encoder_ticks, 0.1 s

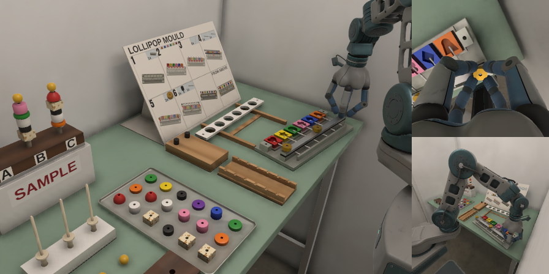R joints 32 19 19 113 0 49 118, 426 -364 910, 0 0 -100, -98 -19 0, 21, tips 0 -20 157, 20 0 158, 0 20 157, -20 0 157. Torso joints 585. Base. Camera 143 758 1434, 51 -68 -52, -79 -62 4
2407,2268,2260,3331,2049,2600,3388,21,0,-20,157,20,0,158,0,20,157,-20,0,157,585,0,0,2048

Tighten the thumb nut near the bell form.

2407,2269,2256,3335,2049,2600,3389,7,0,-19,157,19,0,157,0,19,156,-19,0,157,585,0,0,2048
